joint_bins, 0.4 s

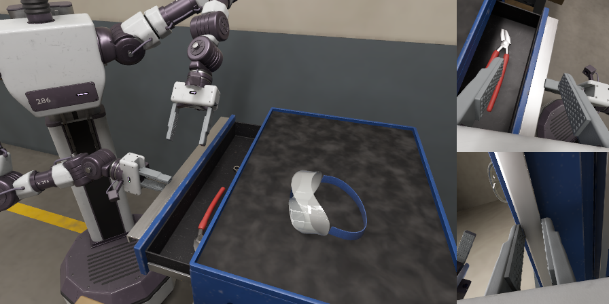R joints 20 7 -72 109 27 -31 -79, 462 205 64, 71 70 -8, -6 -6 -100, 24. L joints -15 119 8 132 -20 3 -73, 476 254 200, 52 -47 -71, -67 -74 0, 74. Torso joints 692. Camera 1082 78 584, -75 36 -56, 44 90 -1

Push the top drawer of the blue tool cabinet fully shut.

149 101 136 79 112 139 149 1 134 128 127 129 125 131 131 181 128
